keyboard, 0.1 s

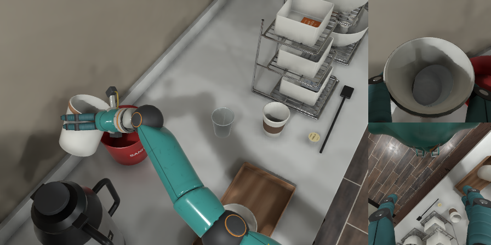R 476 646 375, 0 100 0, -98 0 -19, 126, tips 0 -75 146, 12 74 147, -12 74 147. L -312 758 564, -79 47 39, 61 60 51, 101, tips 0 58 147, 12 -62 149, -12 -59 147. Camera 1016, -6 81 58, 100 7 0

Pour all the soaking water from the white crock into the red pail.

L> d1 f4 k2 j1 x15 index 0 -2 -1 middle 0 1 -1
